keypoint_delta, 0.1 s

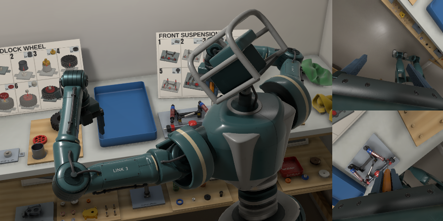R 150 1048 1590, 0 100 0, 93 0 -36, 20. L -283 905 1139, 0 100 0, 79 0 62, 110. Base. Camera 1213, -2 58 81, 100 3 0

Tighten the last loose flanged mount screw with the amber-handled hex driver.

R499499500503500480498500518 L500500500 B500500500
